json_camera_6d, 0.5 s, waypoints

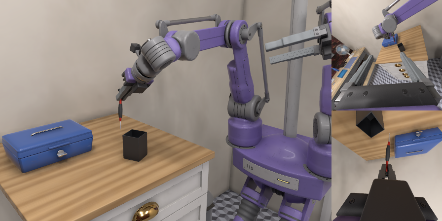R -142 -43 938, -52 43 74, -83 -2 -56, 6. L 251 -133 687, -90 20 40, 43 17 89, 80. Camera 458, 0 -95 -31
{"right": {"position": [-0.142, -0.043, 0.938], "rotation": [0.229, 0.901, -0.369, -0.826, -0.021, -0.564], "gripper": 0.006}, "left": {"position": [0.251, -0.133, 0.687], "rotation": [-0.108, -0.965, 0.237, 0.431, 0.169, 0.886], "gripper": 0.080}}

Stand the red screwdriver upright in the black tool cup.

{"right": {"position": [-0.111, -0.049, 0.963], "rotation": [0.324, 0.935, -0.145, -0.730, 0.149, -0.667], "gripper": 0.000}, "left": {"position": [0.251, -0.133, 0.687], "rotation": [-0.108, -0.965, 0.237, 0.430, 0.170, 0.887], "gripper": 0.080}}
